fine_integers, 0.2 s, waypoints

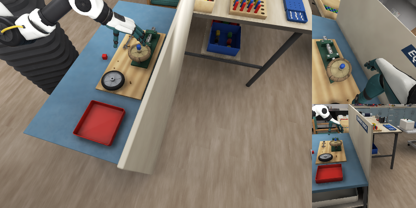R 545 -457 224, 0 0 -100, 100 -3 0, 96, tips 15 -12 123, 21 106 124, 4 106 125, -13 107 122, -28 104 102. Base. Camera 514 -984 647, 12 44 -89, 96 -29 -2
54470,-45720,22396,-22575,-21801,5,9600,1494,-1195,12309,2112,10565,12424,394,10619,12530,-1255,10669,12163,-2815,10436,10223,0,0,0

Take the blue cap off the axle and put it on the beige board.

54470,-45720,22396,-22577,-21799,-10,9600,1493,-1193,12310,2113,10562,12425,393,10616,12531,-1256,10666,12164,-2816,10434,10224,2159,2720,-4
